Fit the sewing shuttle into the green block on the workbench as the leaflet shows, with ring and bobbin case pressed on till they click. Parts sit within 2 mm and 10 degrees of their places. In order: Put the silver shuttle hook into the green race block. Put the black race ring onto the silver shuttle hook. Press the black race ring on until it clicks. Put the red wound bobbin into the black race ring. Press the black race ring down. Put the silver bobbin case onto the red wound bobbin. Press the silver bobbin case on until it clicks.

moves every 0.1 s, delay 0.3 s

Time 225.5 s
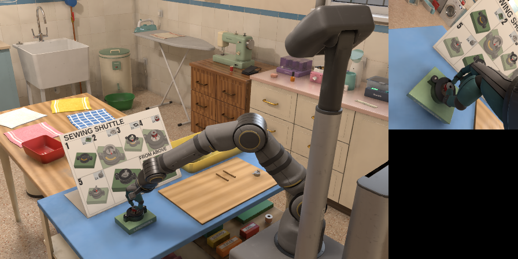C524 R457695519500600500435500576007t515524591i515551592m505537555e544611488

R500507501
R500506501
R500506501
R500504501
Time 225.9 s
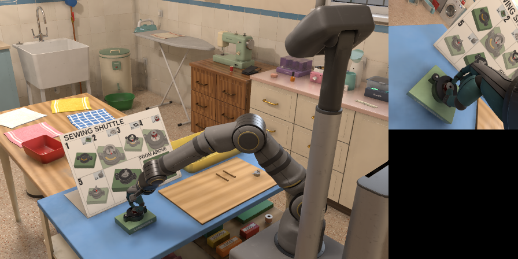C524 R457698520500600500435500576007t515524591i515551592m505537555e543612488

Rt500503498m500500501
R501500501t500504498i500495498m500501500
Rm500501499
hold
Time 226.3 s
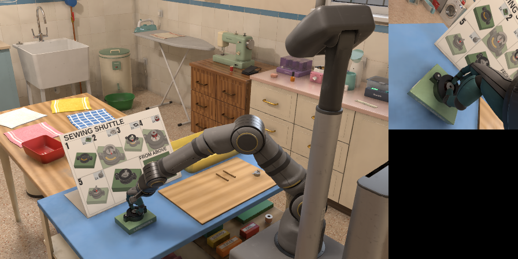C524 R457699520500600500435500576007t515524591i515552592m505537555e542612488

hold
hold
hold
Rt500502499i500497499
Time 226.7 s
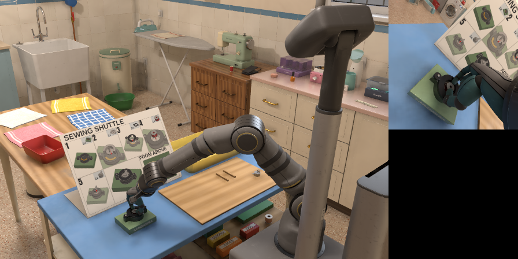C524 R457699520500600500435500576008t515524591i515552592m505538554e542612488

Rt500501500i500499500
Rt500499500i500501500
Rt500498500i500502500
Rt500497500i500503500
Rt499496500i499504500
Rt499495500i499505500
Rt499495500i499505500
Ri499505501
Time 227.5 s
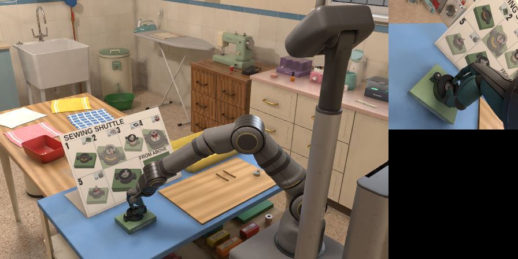C524 R457699520500600500435500576010t515523590i515553592m505538554e542612488

Rt500497501
Rt500499501m500499508
Rt500501500i500499500
R500500501t500504499i501496498m500499506
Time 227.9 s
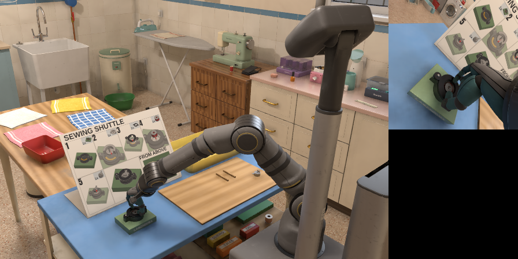C524 R457699520500600500435500576017t514518590i514557591m505538554e542612488

Rt500507498i501493497m500500498
Rt500507499m500500497
Rt500500501i499504502m500500502
R501495501m500500502
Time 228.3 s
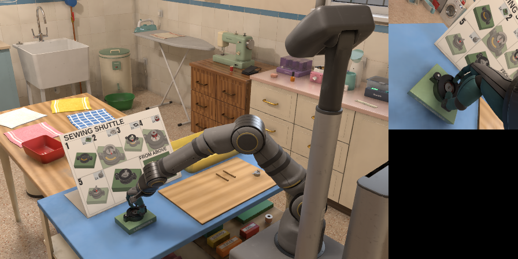C524 R457699520500600500435500576014t514519590i515556591m505537561e542612488

R502487502
R508479506500499500500i500502500m500500502
R520473513500498500500
R534475522500497500500t500495500i500505500
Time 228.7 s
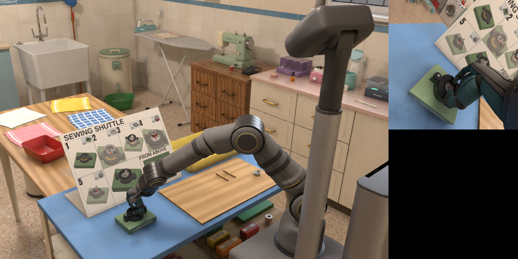C524 R457699520500600500435500576013t514522590i514557592m505537561e543612488

R547483530500497500500t499494500i499506500
R555493536500496499500
R558499538500496499500
R559501538500496499500
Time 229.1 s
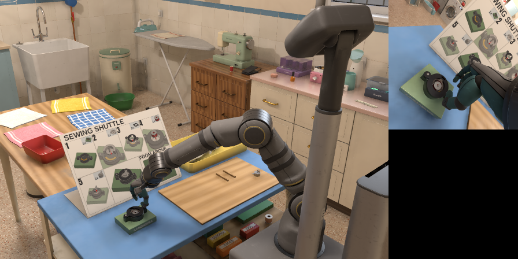C524 R464691524499600500433500575017t514519591i514560592m505536563e552605490

R558501538500496500500
R558501538500496500500
R558501538500495500500
R559501538500495499500
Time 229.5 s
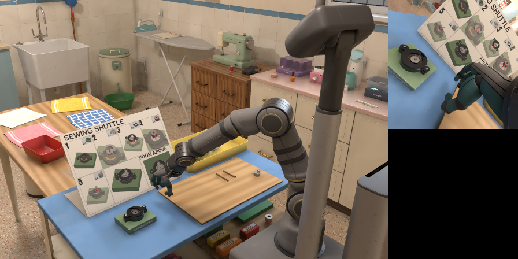C524 R483690537500600500430500571023t513515591i513564592m505536563e565599493

R558501538500495499500
R558501538500496499500
R559501539500496499500
R559501539500496500500
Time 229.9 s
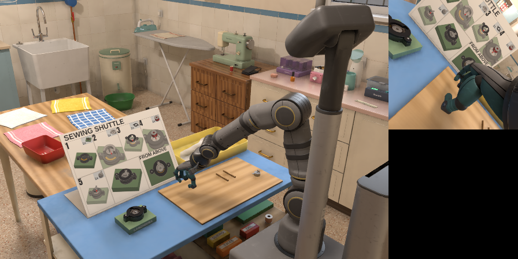C524 R502690550500600500426500567023t513515591i513564592m505536563e575597495

R559501539500495500500
R559501539500495500500
R559501539501495500500
R559501538501496500500
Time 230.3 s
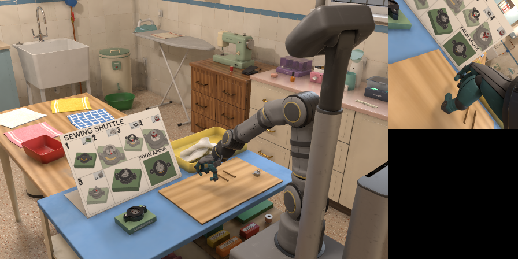C524 R522691562500600500423500564023t513515591i513564592m505536563e581597498

R559502538501496500500
R558502538500496500500
R558502537500495499500
R555503535500496499500
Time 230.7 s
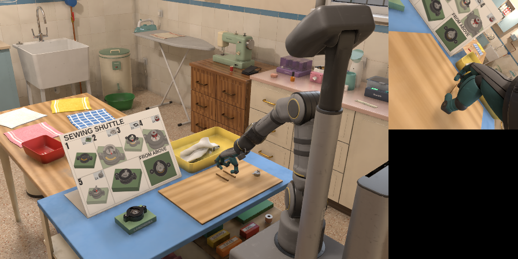C524 R541691576500600500420499559023t513515591i513564592m505536563e585598503

R549506532500496499500
R540511526500497500500
R529517519
R518520512
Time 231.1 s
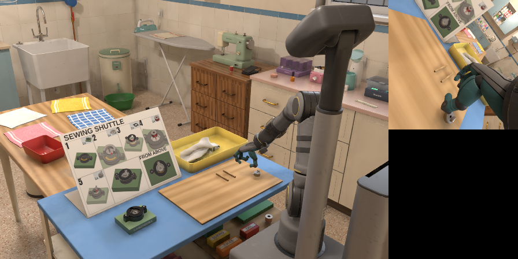C524 R561692588500600500417500555023t513515591i513564592m505536563e590602513

R509518506
R503513503
hold
hold
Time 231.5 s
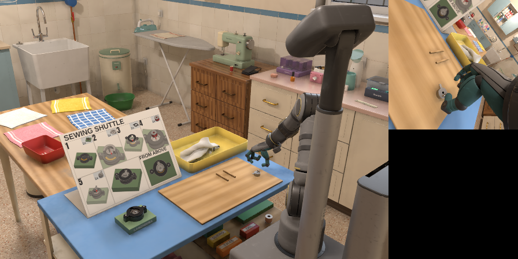C524 R570697594500600500415500553023t513515591i513564592m505536563e594606519

hold
R500500500
hold
hold
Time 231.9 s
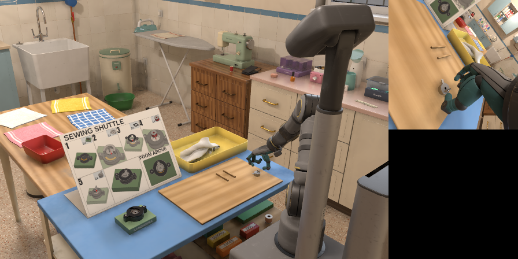C524 R571700595500600500415500553023t513515591i513564592m505536563e594607520

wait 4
R499502501500497500500
R498506502500495500500
R497510502500494500500
R497513502499494500500
R498513501
R499511500
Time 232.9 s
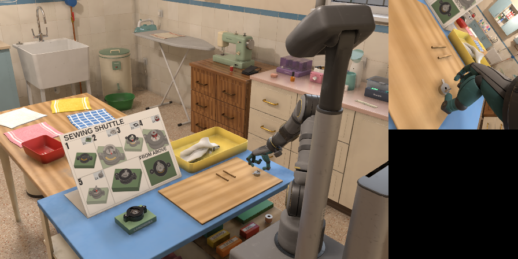C524 R570701595500600500414500550023t513515591i513564592m505536563e595608522

R500507500
R500503500
hold
Rt501502500i501497500
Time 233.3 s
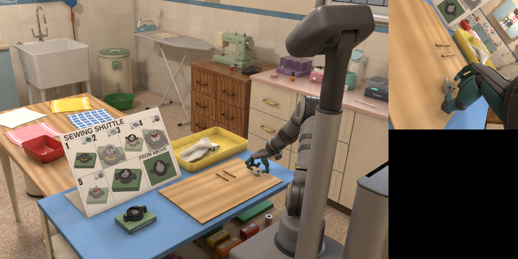C524 R570705595500600500412500547023t513515591i513564592m505536563e596610525

Rt501505500i501495500
hold
Ri500495500
Rt500502500i500495500
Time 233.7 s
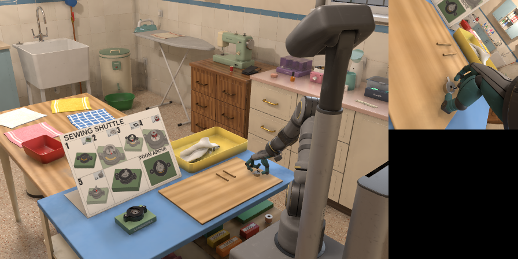C524 R570706595500600500412500547020t514517591i514562592m505536563e596610525

Rt500502500i500495500
Rt500502500i500495500
Rt501503500i501495500
Rt500501500i500499500
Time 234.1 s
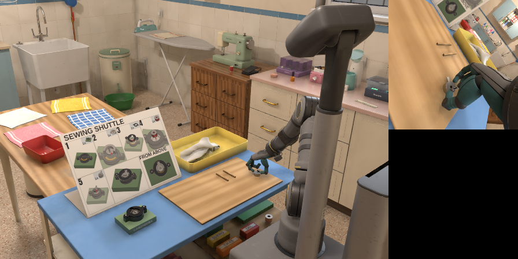C524 R570706595500600500412500547013t514521591i514556592m505536563e596610525

Rt500502498i500497498m500500499
Rt500503498i501497498m500500498
Rt500505498i501495498m500500497
Ri501494498
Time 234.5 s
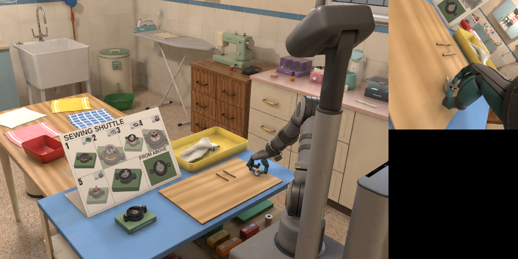C524 R570705595500600500412500547011t514521591i515554592m505536563e596610525

Rt500505498i501493497m500500497
Rt500506498i501492497m500500497
hold
Rt500507497i501491497m500500497
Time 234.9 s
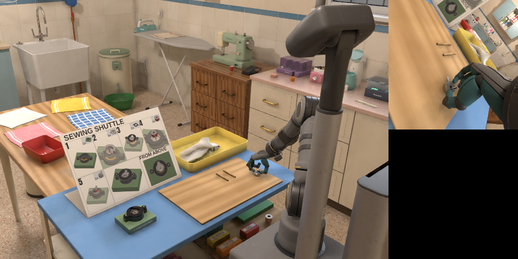C524 R570705595500600500412500547011t514522591i515554592m505536559e596610525

hold
R500496500t500509496i502490495m500500498
R500487500
R496474498500501500500i502489495m500501498
R489462494500503500500
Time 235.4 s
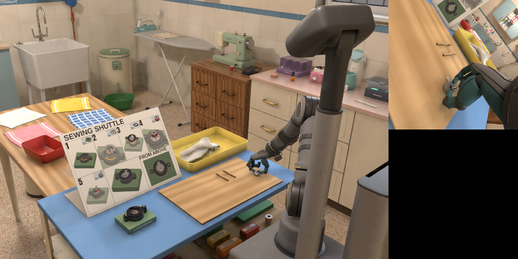C524 R570705595500600500412500547011t514522591i514554592m505537556e596610525

R477460486500507500500
R463469476500512500500
R451481468500516500500
R445492464500518500500
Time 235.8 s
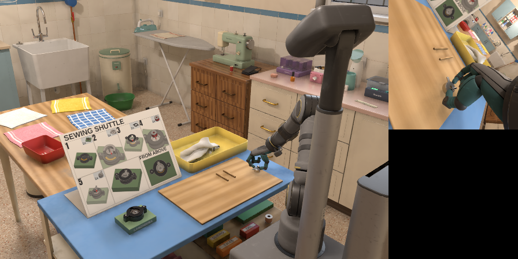C524 R568697594500600500412500548011t514522591i515554592m505537554e593605518

R443497462500519500500
R442500462500519500500
R446500465500518499500
R454500470500515500500
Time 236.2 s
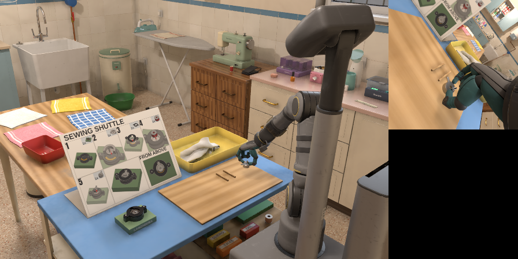C524 R552690583500600500423500563011t514522591i515554592m505538554e586598504

R461500475500513500500
R466500478499512501500
R466500479499511501500
R466499479499511501500
